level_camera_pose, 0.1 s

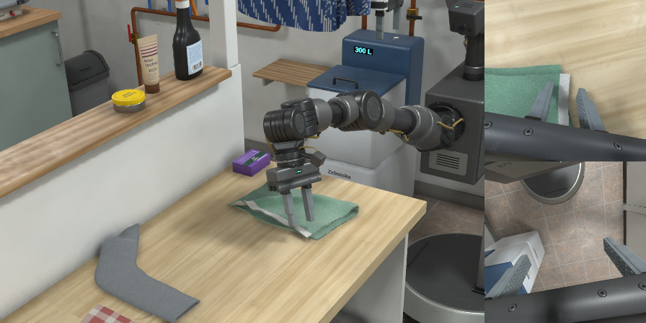R 426 672 2236, 0 100 0, -57 0 -82, 110. L 94 838 1399, 14 94 -32, -87 -4 -49, 35. Camera 879, -2 44 90, 100 4 0
R606668809500600500443500418110 L523709600514594468413496451035

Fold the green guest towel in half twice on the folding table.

L523713598517594470413500451033
